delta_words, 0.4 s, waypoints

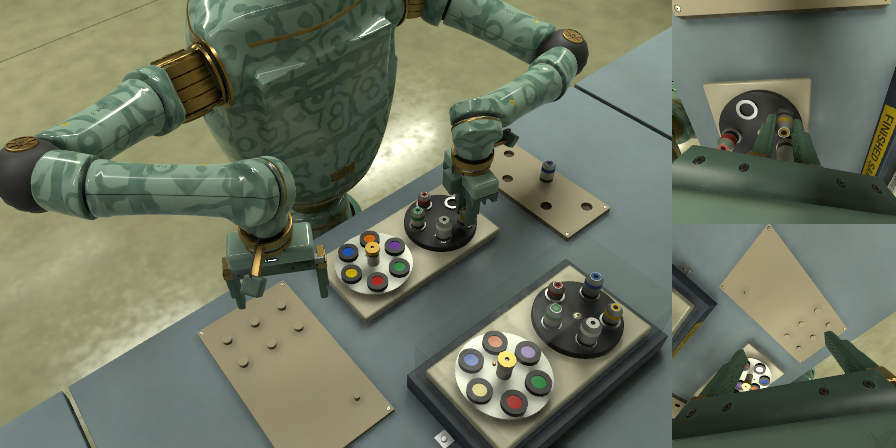R -138 722 523, 0 100 0, -99 0 -11, 108. L 168 851 777, 0 100 0, 34 0 -94, 23. Camera 1764, -6 74 67, 100 8 0

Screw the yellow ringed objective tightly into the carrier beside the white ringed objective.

R right 0 L up 1 cw 15 close 6
